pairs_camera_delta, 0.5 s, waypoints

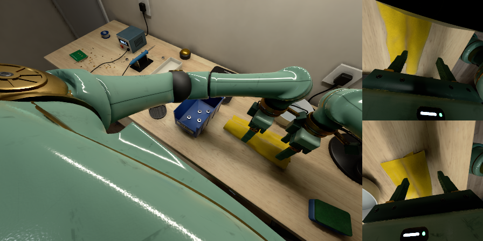R 351 94 478, -11 61 79, -61 59 -53, 74. L 248 40 507, -10 60 79, -60 60 -53, 74. Base. Head 38 60. Camera 543, 0 -50 -87

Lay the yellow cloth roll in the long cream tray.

R: position x=+0 y=+5 z=+12 rotation rx=+1.4 ry=+1.0 rz=-1.1 grip=+5 | L: position x=+5 y=+0 z=+16 rotation rx=+0.8 ry=+0.8 rz=+0.0 grip=+8 | base forward=+0 left=+0 turn_left=+0.0
